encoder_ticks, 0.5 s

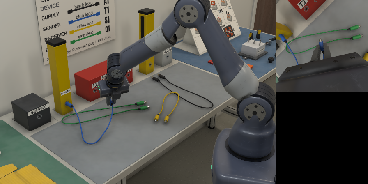R joints 5 43 84 -32 40 72, 595 -121 872, 26 -36 -90, -81 -58 0, 13. Torso joints 455. Base. Camera 147 1142 1660, 23 -84 -49, -97 -25 -1
2103,2536,3000,1686,2505,2865,13,455,0,0,2048

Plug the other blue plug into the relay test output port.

2194,2574,2947,1820,2405,2484,0,455,0,0,2048
